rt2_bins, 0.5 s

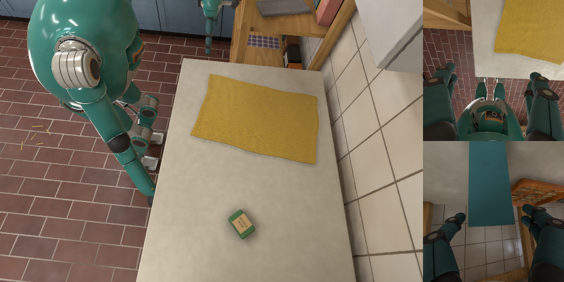R 434 -408 407, 74 28 -61, -34 94 2, 100, tips 0 -59 145, 12 58 146, -12 58 146. L 440 -8 1040, 0 0 -100, 0 -100 0, 126, tips 0 75 145, 12 -74 147, -12 -74 147. Camera 490 -718 1598, -1 47 -88, 99 9 4

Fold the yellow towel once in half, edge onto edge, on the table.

0 99 118 152 128 129 128 51 128 128 128 128 128 128 128 128 128 128 128 128 128 128 128 0 128 128 128 128 128 128 128 128 128
